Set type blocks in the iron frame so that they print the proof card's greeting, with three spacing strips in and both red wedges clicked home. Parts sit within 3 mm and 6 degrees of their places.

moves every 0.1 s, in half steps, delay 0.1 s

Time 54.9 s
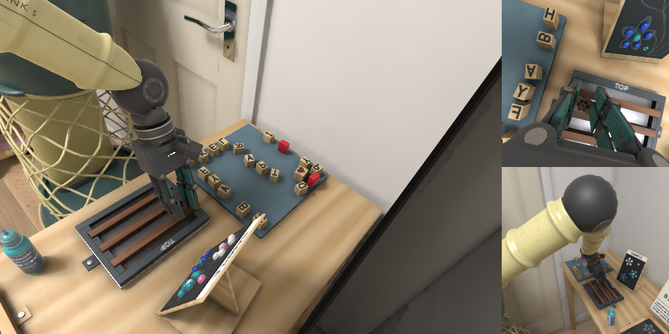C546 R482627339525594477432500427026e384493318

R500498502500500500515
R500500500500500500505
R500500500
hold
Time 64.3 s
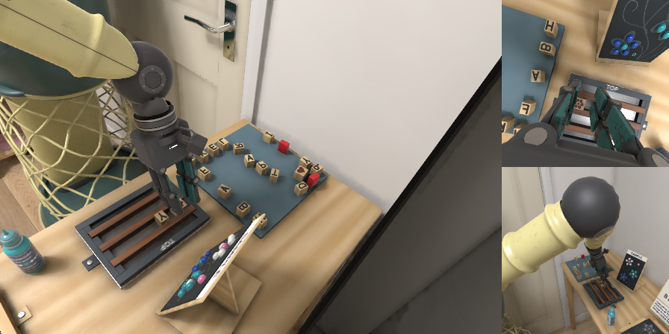C546 R485619338518597483431500427027e378494316

R616508577521504521500e623552526
R616508579523504521500e623562530
R616504581525504521500e619568533
R616500581523504521500e617570541
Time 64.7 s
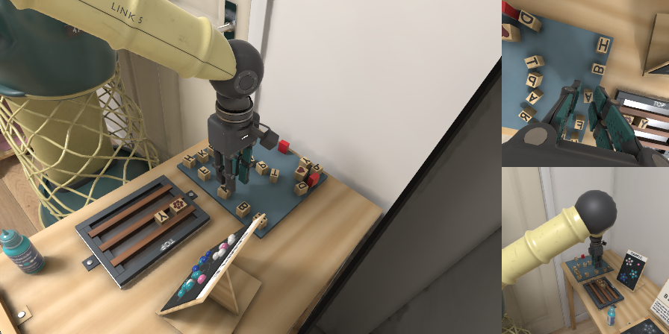C546 R509620355502600499429501430024e404504322

R616498581523504519500e615572551
R614498579524506517500e610574559
R602500571522504517500e598574561
R588502563518504515500e586570561
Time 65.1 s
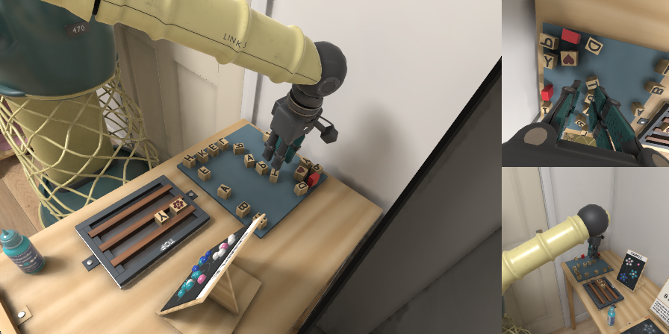C546 R534619372487598517426502433024e429519333

R567504548514504510500
R545504531510502506500
R526502515
R512504506502500500500
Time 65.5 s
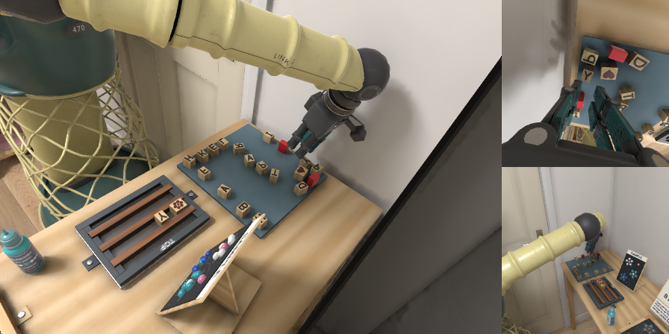C546 R547620382479594527425502434024e446533345

hold
hold
hold
hold
hold
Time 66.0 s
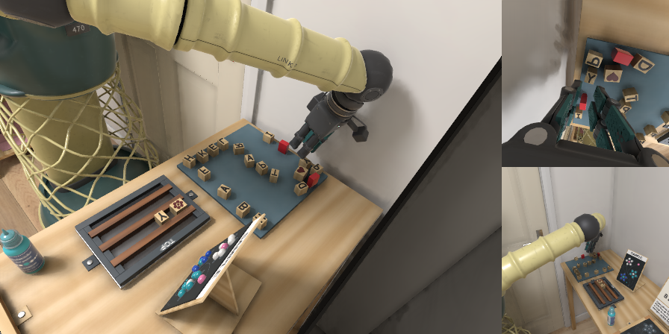C546 R548621382479594527425503434024e446533346

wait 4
R500510500500502500500
R502520500
R502526500
R500524502
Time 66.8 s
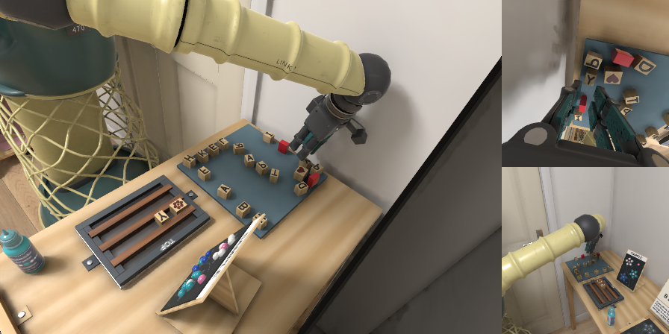C546 R548623382480594528424503434024e446534346

R498516502
R500508502
hold
R500500500
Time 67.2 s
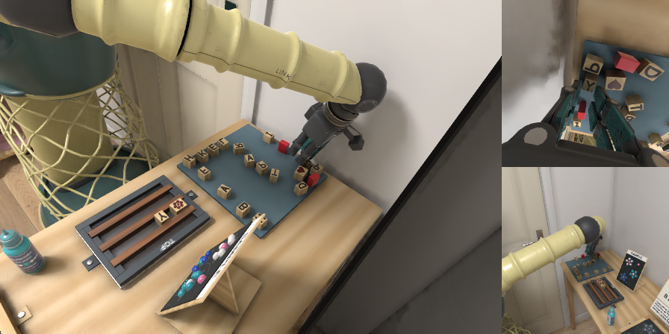C546 R548626382480594528424503435024e447536346

R500498500500500500486
hold
hold
R500500500
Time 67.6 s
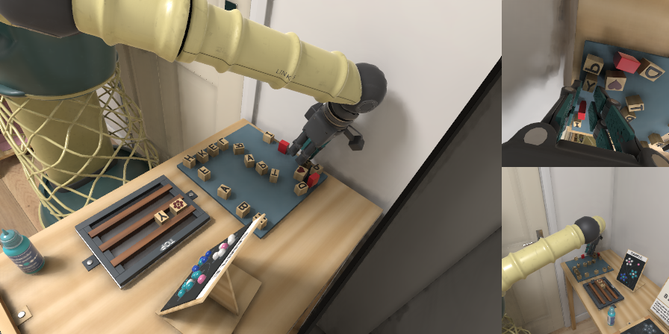C546 R548626382479594528424503435024e447536346

hold
hold
hold
R500500500500500500492
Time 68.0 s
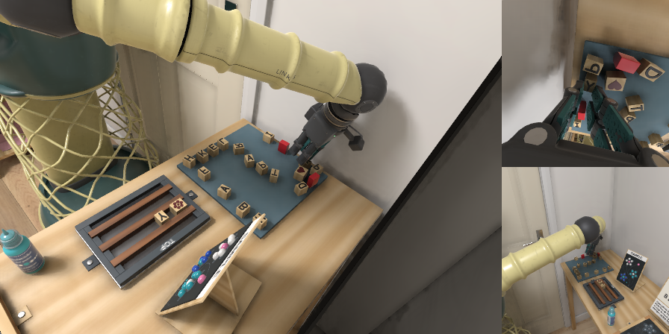C546 R548626382479594528424503434017e447536346

hold
hold
R500486500
R500470500
R500456502
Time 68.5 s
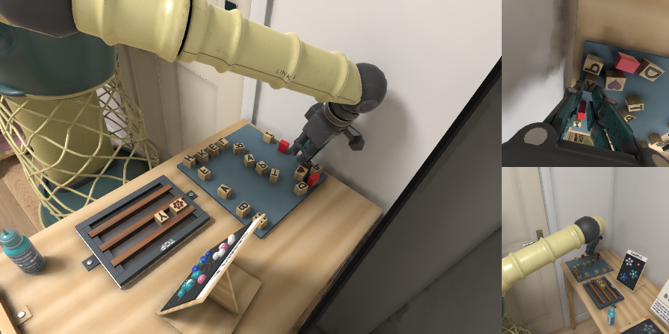C546 R548626382479594528424503434017e447536346

R498454502
R492464498
R478478491498500500500e479480481
R447490480496498498500e455472457
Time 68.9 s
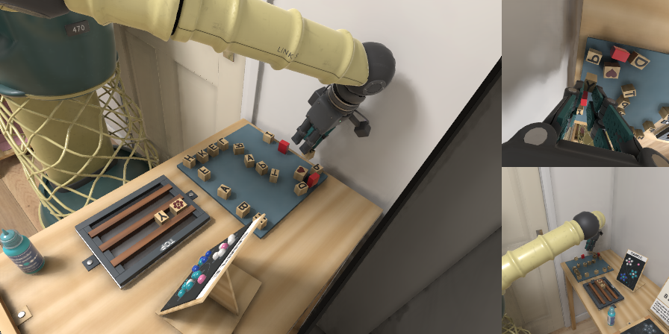C546 R548617382480594527424503434017e445530346

R415492468496496496500
R383492455494496496500
R363494448492496496500
R355498446492494496500e380446423
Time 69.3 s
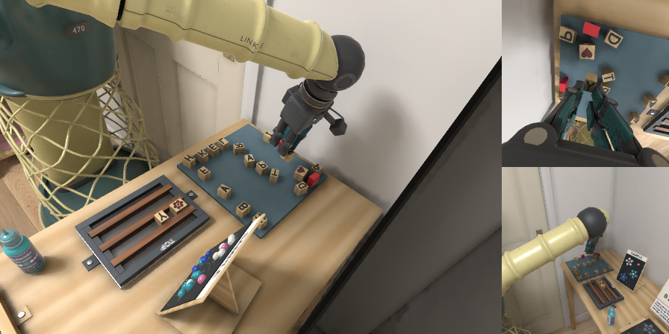C546 R531615375482596523426502433017e431521333

R355500446492494496500e378456428
R356500442492494496500e374458436
R356502442492494496500e372464444
R367506446492494496500e379476453
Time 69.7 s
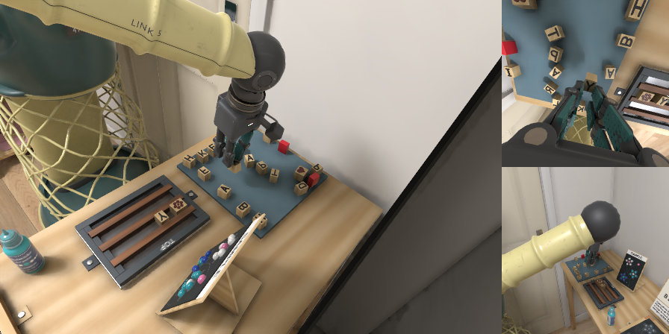C546 R500615363486598516429502430017e404510318

R385514451492496498500e395486463
R409518459494496498500
R433518472
R460512485496498500500
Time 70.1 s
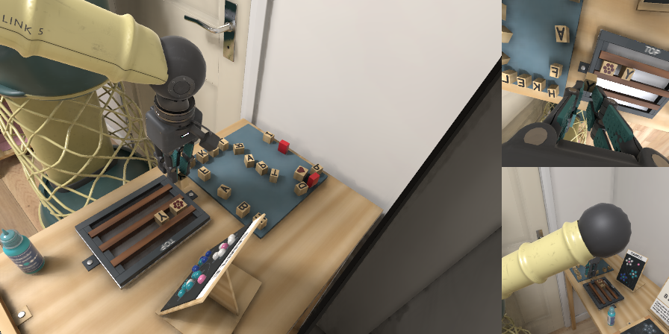C546 R475618353490599511431501427017e380506309

R482506495
R494504500
hold
hold
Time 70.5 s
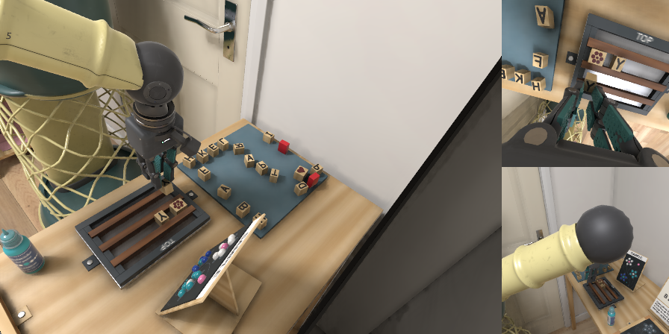C546 R469620351490599509432500427017e376506308

hold
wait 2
R502502502
R504506502
R504512502
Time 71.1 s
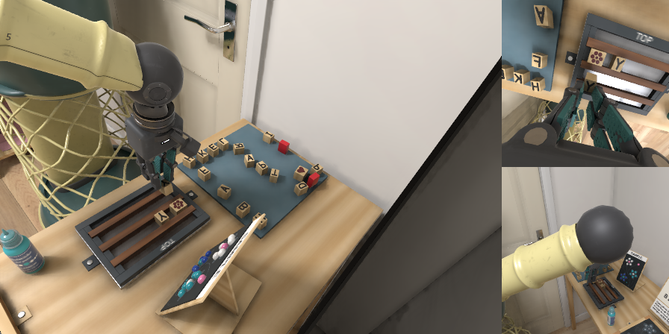C546 R469620351490599509432500427017e376506308

R502514502
R500514504
R498512504
R498508504502500502500
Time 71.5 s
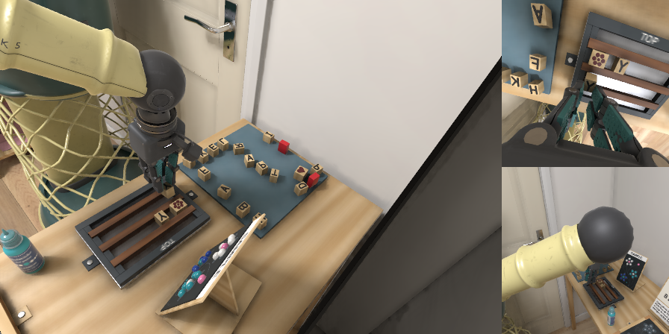C546 R469623351490599509432500427017e378507308

R498504502506500506500
R502504498512500512500
R506506496517500519500e520538489
R506510496517500519500
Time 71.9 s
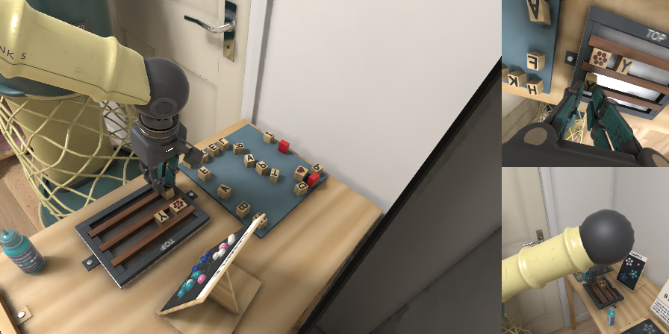C546 R470624351484597515432500427017e380512306

R506512498514500514500
R506508500
R504506502502500502500
hold
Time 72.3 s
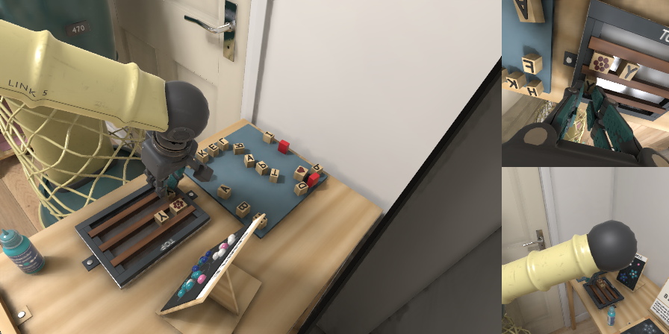C546 R471626351475594523432500427017e384516306

hold
hold
R502500504500500500515
R502498502500500500505
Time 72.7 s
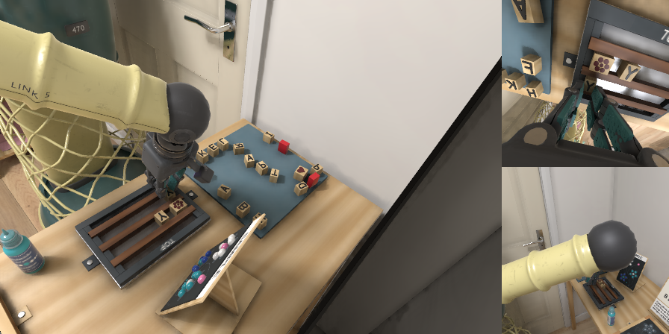C546 R471626351475594523432500427017e384516306

hold
hold
hold
hold
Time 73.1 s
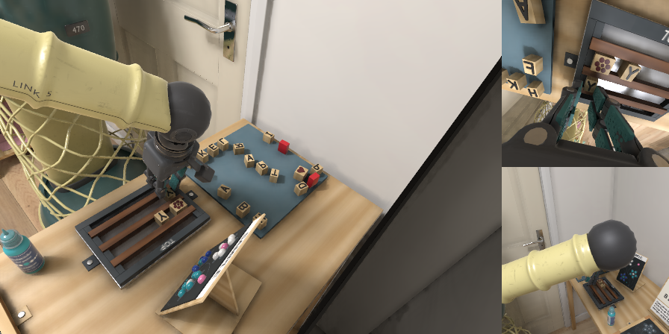C546 R471626351475594523432500427022e384516306

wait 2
R500486500
R502474502
R510470506496502496500
R524474513492508492505
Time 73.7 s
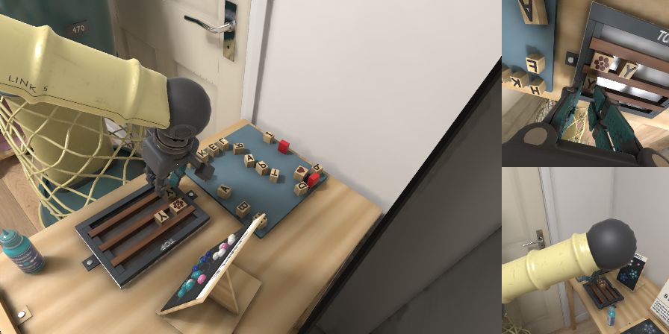C546 R471623351475594523432500427022e383514306

R553484530482518485500
R583496544473526477500e557452546
R598502555467532473500e580442568
R600504557463534473500e595434589
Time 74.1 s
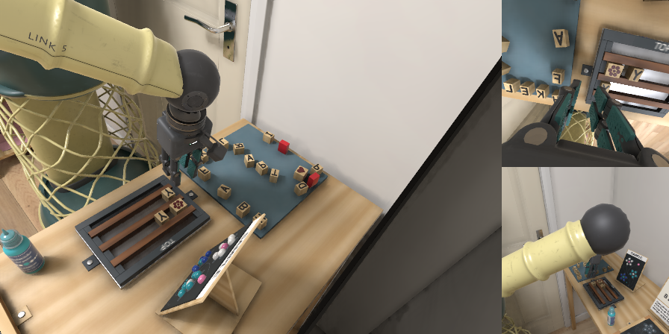C546 R485620358491599511421499438027e394503316

R596504555463532475500e603444595
R595502553465528479500e605452605
R589504549466526483500e605458617
R581506546468526485500e601466623
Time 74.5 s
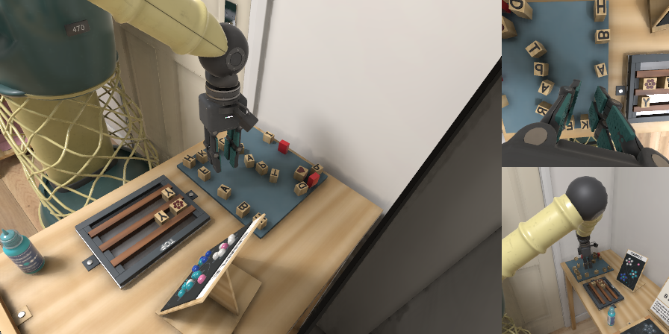C546 R503621368505599488410499456027e411495332

R563506536474520487500e581478604
R535506519482512491500e548490565
R516504508490506496500
R506500502
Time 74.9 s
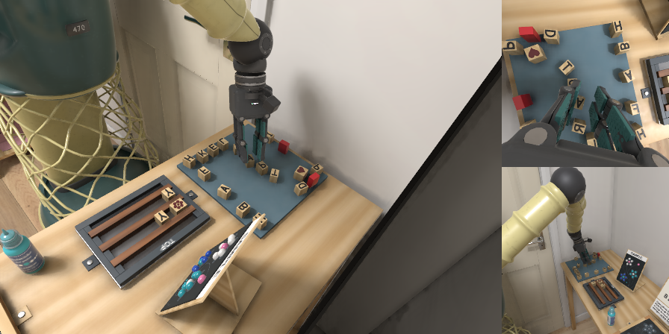C546 R516623375510594469405500470027e428490353

hold
hold
hold
hold
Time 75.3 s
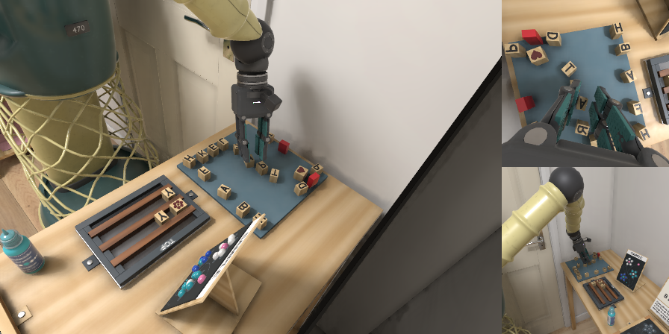C546 R517623376510594467404500470027e429490355

R498500500
hold
hold
R502504500
R502510500
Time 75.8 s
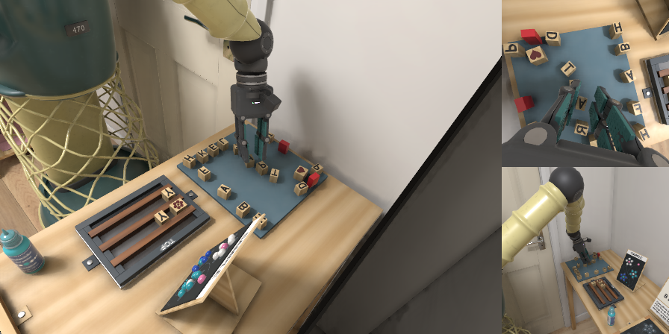C546 R517623376510594467405500470027e429490355

R500516500
R498518500
R498514502
R500508502
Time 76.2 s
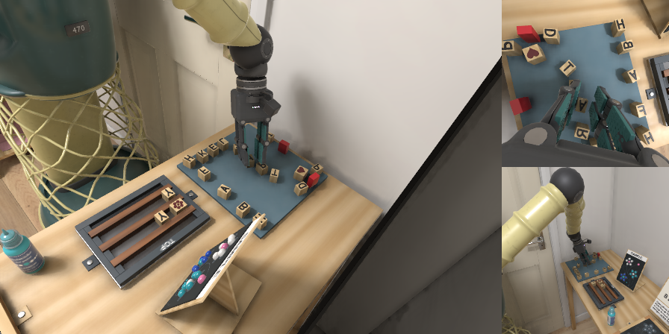C546 R517626375510594467404500470027e430491355

hold
hold
R500500500500500500483
hold
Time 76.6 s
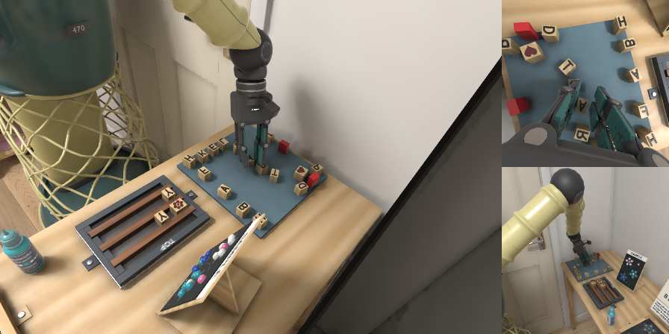C546 R517627375510594467404500470027e431492355

hold
hold
hold
R500498502500500500492
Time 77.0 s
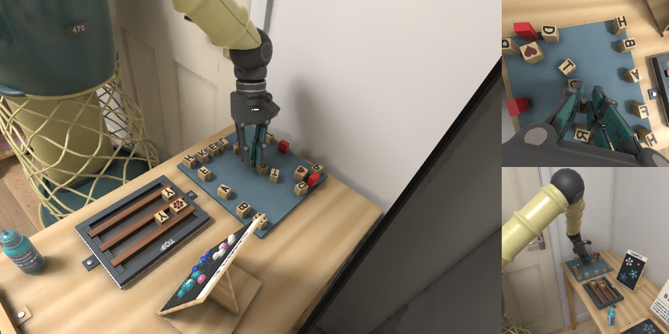C546 R517627375510594467404500470017e431492355

hold
hold
R500500500
R500496500
R500472500
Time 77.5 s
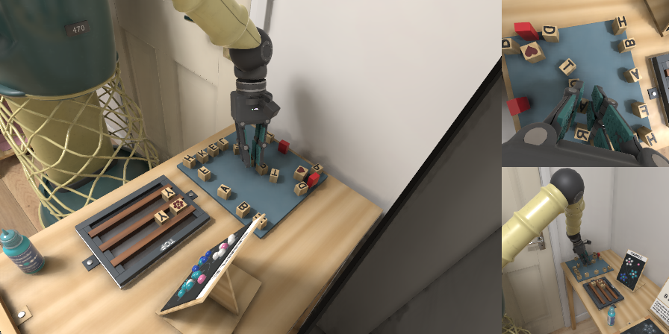C546 R517627376510594467404500470017e431492355

R500448500500502500500e476476493
R496448500500506500500
R492464494502512500500
R482480487502528502500
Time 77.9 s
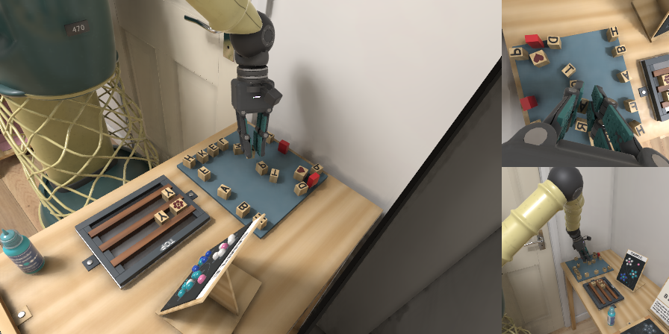C546 R516618375510594467404500472017e427488355

R471486479504548502500
R455492471506570500500e484492492
R441498462508590498500e478494483
R433502456508602498500e473492479
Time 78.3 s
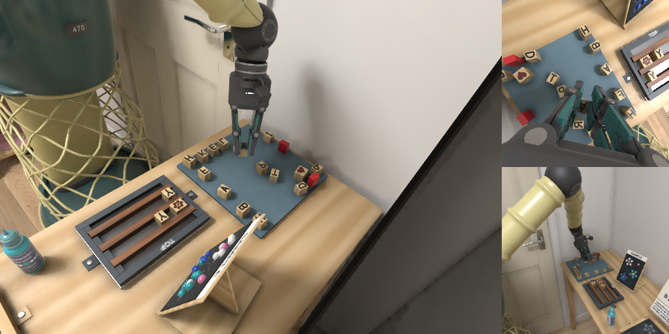C546 R510615371498595469400500506017e424485354

R429500452508606498500e465488475
R427498454508608496500e457484471
R425500454506610494500e449480469
R421502456504610494500e441476472
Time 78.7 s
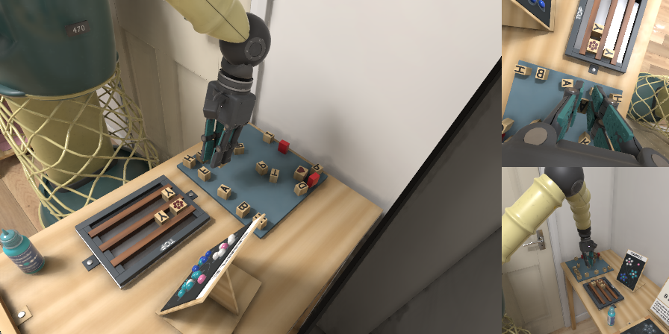C546 R495615361482597483434501575017e416482349

R421500456502608494500e435470476
R421500458502604492500
R425500460500598492500
R435506464498586494500
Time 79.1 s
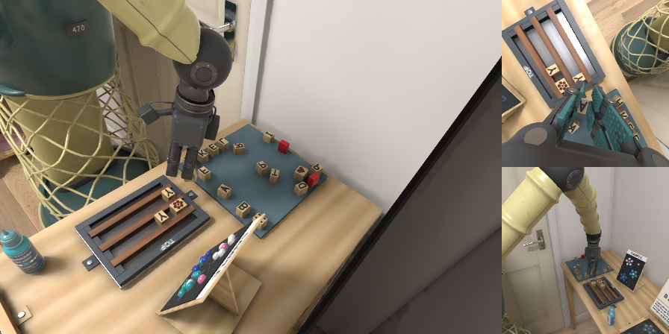C546 R478615352481598502509500600017e402476344

R447510470498572496500e464478505
R463516479498554498500e478488503
R472516485498538498500e492492504
R484512492498522500500e500496504
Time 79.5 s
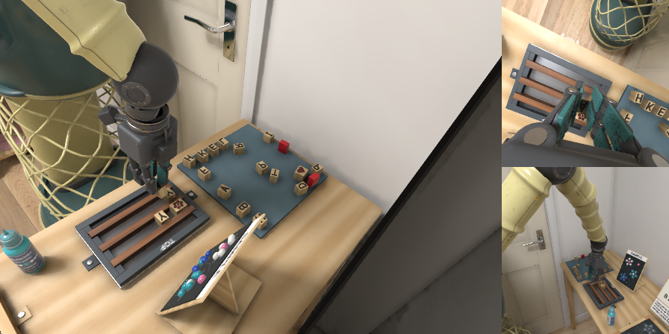C546 R466618345489599510560499580017e394470344

R492506496498508500500
R498502500498502500500
R500500500
hold
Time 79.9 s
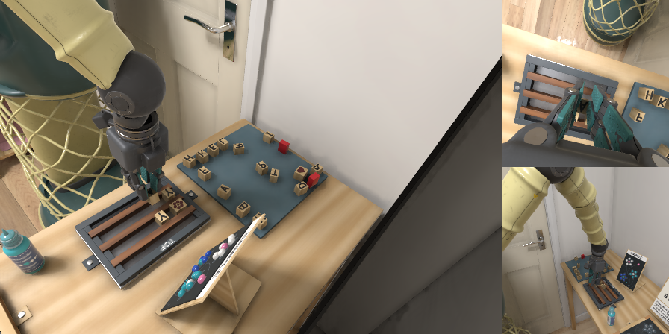C546 R464620344490599509568500573017e393470345

hold
hold
R500510502
R500520502
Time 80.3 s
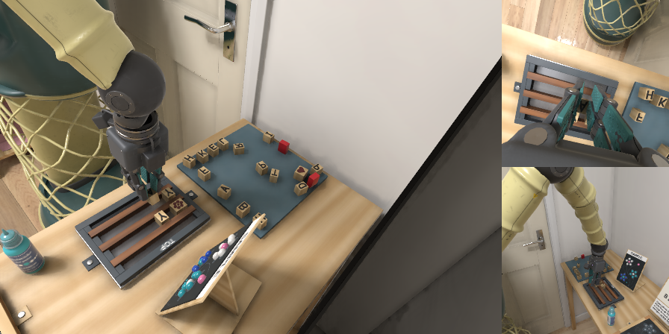C546 R464620344490599509568500573017e394470345

R500520502
R498514504
R496508504504500502500
R498504502506500506500
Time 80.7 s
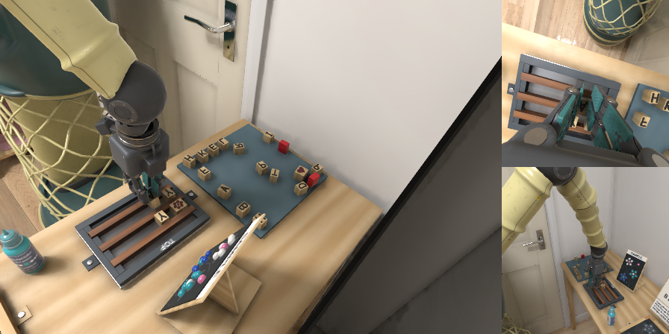C546 R464624344490599510568500573017e396471344

R502504498512500512500
R506508496517500519500
R506512496517500519500
R506512496514500514500
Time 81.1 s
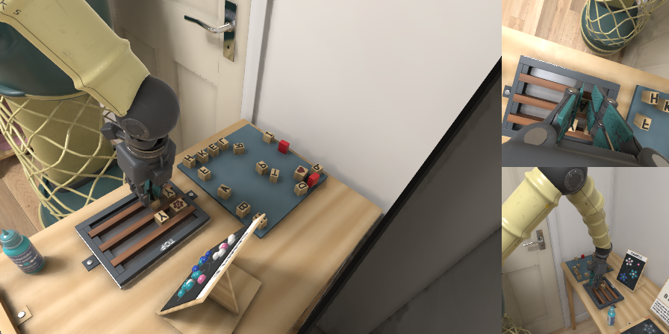C546 R465625343480596519568500573017e397477339

R504508500508500508500
R502506502
R502504502
hold
